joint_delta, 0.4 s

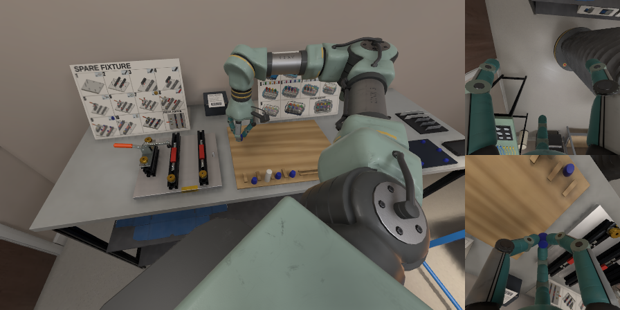R joints 111 71 -112 115 -117 104 124, 406 -389 127, -1 -1 -100, 41 91 -1, 13, tips 0 -14 146, 14 8 146, -12 7 146. L joints -3 128 24 125 -79 100 -79, 307 332 324, 0 0 -100, 0 -100 0, 142, tips 0 82 147, 71 -41 147, -71 -41 147. Torso joints 380. Base. Head -43 49. Camera 81 -54 552, 48 -45 -75, -68 -74 0

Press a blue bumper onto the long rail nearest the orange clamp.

R450339553479534464626487t500509495i488494493m511493493 L501499500501500500500500 B500500500
